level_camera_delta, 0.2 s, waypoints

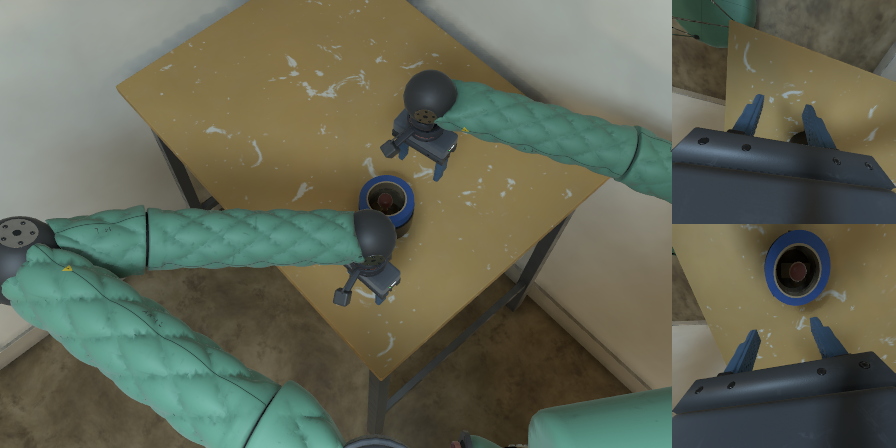R 126 1147 714, 0 100 0, -78 0 62, 70. L 20 1198 482, 0 100 0, -71 0 70, 54. Camera 1320, -3 89 46, 100 3 0

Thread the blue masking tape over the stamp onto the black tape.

done
